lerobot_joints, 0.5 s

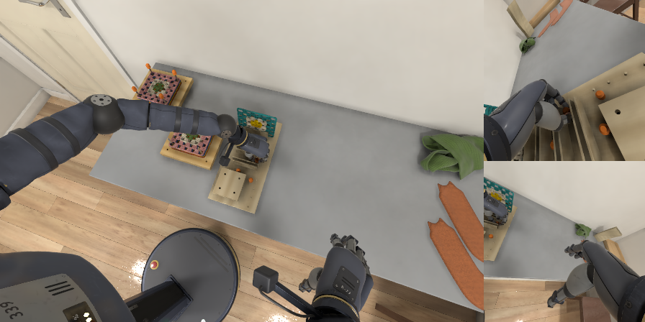R joints 52 74 -51 139 53 -81 61, 432 -264 307, 0 0 -100, 100 0 0, 96, tips 15 -12 123, 21 106 124, 4 106 125, -13 107 122, -28 104 102. L joints 61 20 -94 60 91 -30 -28, 601 42 24, 0 0 -100, -51 86 0, 3, tips 15 -33 124, 16 -58 125, 6 -44 72, -9 -41 64, -21 -40 58. Torso joints 789. Base. Camera 368 -139 794, 23 27 -93, 67 -74 -5
{"right_j1.pos": 52.5, "right_j2.pos": 73.7, "right_j3.pos": -50.6, "right_j4.pos": 138.9, "right_j5.pos": 53.4, "right_j6.pos": -81.1, "right_j7.pos": 61.3, "right_grip.pos": 100, "right_thumb_x.pos": 15.0, "right_thumb_y.pos": -11.9, "right_thumb_z.pos": 123.1, "right_index_x.pos": 21.1, "right_index_y.pos": 105.6, "right_index_z.pos": 124.2, "right_middle_x.pos": 4.0, "right_middle_y.pos": 106.2, "right_middle_z.pos": 125.3, "right_ring_x.pos": -12.5, "right_ring_y.pos": 106.7, "right_ring_z.pos": 121.6, "right_little_x.pos": -28.2, "right_little_y.pos": 104.3, "right_little_z.pos": 102.2, "left_j1.pos": 61.3, "left_j2.pos": 20.2, "left_j3.pos": -93.9, "left_j4.pos": 59.6, "left_j5.pos": 90.6, "left_j6.pos": -30.1, "left_j7.pos": -28.2, "left_grip.pos": 3, "left_thumb_x.pos": 15.2, "left_thumb_y.pos": -33.2, "left_thumb_z.pos": 123.9, "left_index_x.pos": 16.3, "left_index_y.pos": -58.0, "left_index_z.pos": 124.8, "left_middle_x.pos": 6.4, "left_middle_y.pos": -43.5, "left_middle_z.pos": 71.8, "left_ring_x.pos": -9.5, "left_ring_y.pos": -40.5, "left_ring_z.pos": 63.8, "left_little_x.pos": -20.8, "left_little_y.pos": -39.7, "left_little_z.pos": 57.6, "t1.pos": 788.7, "forward.pos": 0.0, "left.pos": 0.0, "turn_left.pos": 0.0}

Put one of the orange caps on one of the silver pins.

{"right_j1.pos": 52.3, "right_j2.pos": 73.8, "right_j3.pos": -50.7, "right_j4.pos": 139.0, "right_j5.pos": 53.2, "right_j6.pos": -81.0, "right_j7.pos": 61.4, "right_grip.pos": 100, "right_thumb_x.pos": 14.9, "right_thumb_y.pos": -11.9, "right_thumb_z.pos": 123.1, "right_index_x.pos": 21.1, "right_index_y.pos": 105.6, "right_index_z.pos": 124.3, "right_middle_x.pos": 3.9, "right_middle_y.pos": 106.2, "right_middle_z.pos": 125.3, "right_ring_x.pos": -12.6, "right_ring_y.pos": 106.7, "right_ring_z.pos": 121.6, "right_little_x.pos": -28.2, "right_little_y.pos": 104.3, "right_little_z.pos": 102.2, "left_j1.pos": 69.1, "left_j2.pos": 25.9, "left_j3.pos": -96.6, "left_j4.pos": 71.8, "left_j5.pos": 86.2, "left_j6.pos": -33.3, "left_j7.pos": -15.5, "left_grip.pos": 0, "left_thumb_x.pos": 16.2, "left_thumb_y.pos": -41.1, "left_thumb_z.pos": 121.8, "left_index_x.pos": 16.9, "left_index_y.pos": -52.1, "left_index_z.pos": 122.8, "left_middle_x.pos": 6.5, "left_middle_y.pos": -43.7, "left_middle_z.pos": 66.2, "left_ring_x.pos": -10.4, "left_ring_y.pos": -40.5, "left_ring_z.pos": 59.3, "left_little_x.pos": -20.9, "left_little_y.pos": -39.9, "left_little_z.pos": 53.6, "t1.pos": 789.6, "forward.pos": 0.1, "left.pos": 0.1, "turn_left.pos": 0.0}
